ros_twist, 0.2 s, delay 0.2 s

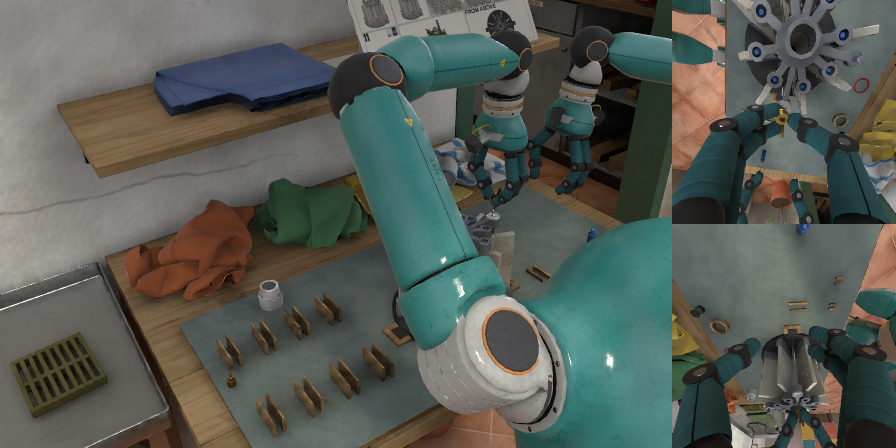R 428 -252 193, 0 26 -97, -100 0 0, 53, tips 0 -36 145, 12 35 146, -12 35 146. L 408 -96 224, 0 0 -100, 99 17 0, 5, tips 0 12 146, 12 -11 146, -12 -9 147. Base. Camera -257 574 753, 74 -41 -53, -51 -86 -6

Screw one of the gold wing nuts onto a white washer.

right_twist: {linear: {x: 0.000, y: 0.000, z: 0.000}, angular: {x: 0.00, y: 0.00, z: 0.00}}
right_gripper: {position: 0.054}
right_thumb: {thumb_x: 0.000, thumb_y: 0.000, thumb_z: 0.000}
right_index: {index_x: 0.000, index_y: 0.000, index_z: 0.000}
right_middle: {middle_x: 0.000, middle_y: 0.000, middle_z: 0.000}
left_twist: {linear: {x: 0.000, y: 0.000, z: -0.022}, angular: {x: -0.03, y: 0.03, z: 0.00}}
left_gripper: {position: 0.000}
left_thumb: {thumb_x: 0.000, thumb_y: 0.000, thumb_z: 0.000}
left_index: {index_x: 0.000, index_y: 0.000, index_z: 0.000}
left_middle: {middle_x: 0.000, middle_y: 0.000, middle_z: 0.000}
cmd_vel: {linear: {x: 0.000, y: 0.000}, angular: {z: 0.00}}
